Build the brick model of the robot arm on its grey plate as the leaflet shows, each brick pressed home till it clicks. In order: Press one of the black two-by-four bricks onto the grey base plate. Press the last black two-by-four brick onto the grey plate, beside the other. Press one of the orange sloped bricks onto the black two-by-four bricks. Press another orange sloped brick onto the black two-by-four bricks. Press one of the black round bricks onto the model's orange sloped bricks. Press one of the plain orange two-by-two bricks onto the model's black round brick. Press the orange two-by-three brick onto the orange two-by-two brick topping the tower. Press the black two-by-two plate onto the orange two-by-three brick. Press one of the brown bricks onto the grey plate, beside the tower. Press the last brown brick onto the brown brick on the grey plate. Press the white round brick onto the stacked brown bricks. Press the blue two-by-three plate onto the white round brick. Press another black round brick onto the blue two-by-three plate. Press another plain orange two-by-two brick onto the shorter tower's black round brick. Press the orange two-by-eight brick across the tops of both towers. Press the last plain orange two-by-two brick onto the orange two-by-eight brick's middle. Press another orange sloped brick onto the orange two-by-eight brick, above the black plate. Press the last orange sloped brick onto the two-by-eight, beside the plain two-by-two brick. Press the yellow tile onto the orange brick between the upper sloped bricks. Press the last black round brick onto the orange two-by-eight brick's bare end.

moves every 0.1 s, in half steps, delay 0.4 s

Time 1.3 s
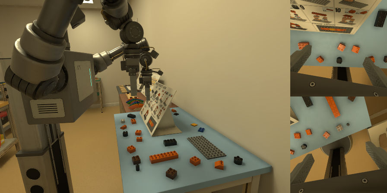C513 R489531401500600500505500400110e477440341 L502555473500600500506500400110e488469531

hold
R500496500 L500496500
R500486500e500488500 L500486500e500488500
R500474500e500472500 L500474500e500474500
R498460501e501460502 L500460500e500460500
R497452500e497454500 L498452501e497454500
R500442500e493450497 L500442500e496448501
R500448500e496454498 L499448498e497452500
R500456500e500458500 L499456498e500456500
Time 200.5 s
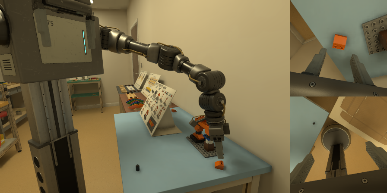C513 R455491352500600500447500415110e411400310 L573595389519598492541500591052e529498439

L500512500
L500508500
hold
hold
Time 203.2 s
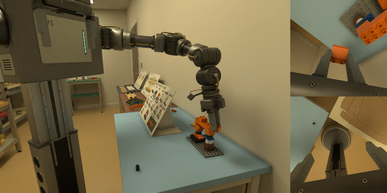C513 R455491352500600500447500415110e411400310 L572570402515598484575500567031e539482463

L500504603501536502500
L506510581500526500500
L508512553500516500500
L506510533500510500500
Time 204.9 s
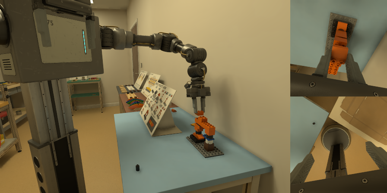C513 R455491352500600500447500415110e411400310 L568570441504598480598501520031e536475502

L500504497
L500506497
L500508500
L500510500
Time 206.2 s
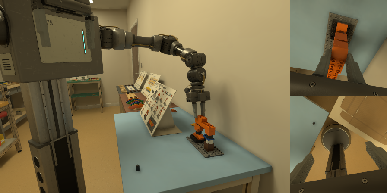C513 R455491352500600500447500415110e411400310 L568575440505598480598500521031e537479500

hold
L500500500501500502513
hold
L500500500
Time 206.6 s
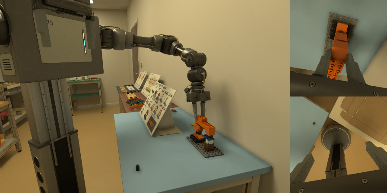C513 R455491352500600500447500415110e411400310 L568575440504598480598500521031e537479501

hold
L498498501
L498484501
L500468503
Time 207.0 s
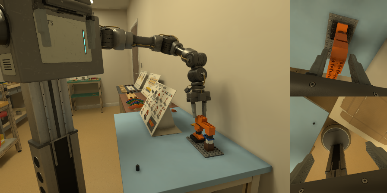C513 R455491352500600500447500415110e411400310 L568575440504598481598500521044e537479500

L500456514499496498500
L498458536500490500508
L498480570500476500500
L497506603500464500500e467496582
L497524620500454500500e459506591
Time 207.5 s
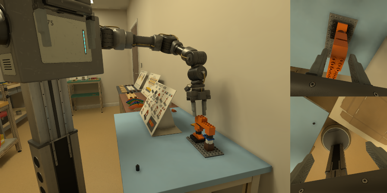C513 R455491352500600500447500415110e411400310 L568573441504598481598500521044e537477501

L497528620500450500500e457506582
L497530620500446500500
L496528618500442500500
L492532621500438500500
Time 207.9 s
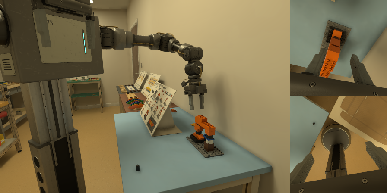C513 R455491352500600500447500415110e411400310 L568568453507598481593500536052e532474513

L493528618500436500500
L491528622500436500500
L490528620500436500500
L489528623502436499500
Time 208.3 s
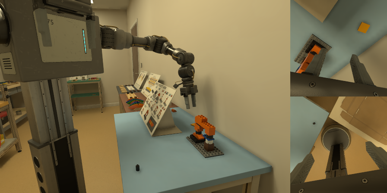C513 R455491352500600500447500415110e411400310 L567574478513598485574500567052e523476529

L488526621502436499500
L485522621502438499500
L485520621500440500500
L485520624500444500500
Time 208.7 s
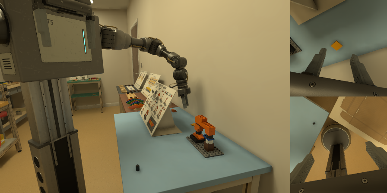C513 R455491352500600500447500415110e411400310 L565580502518598492538501593052e514477540

L484520622500448500500
L485520621502452499500
L484518619502456499500
L486516601502470499500
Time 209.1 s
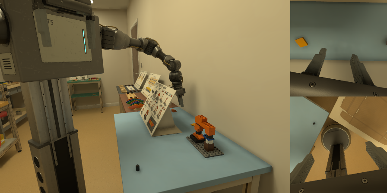C513 R455491352500600500447500415110e411400310 L563585526520598501494500600052e507476547

L490514583500482500500
L494510558
L495508538
L497506520
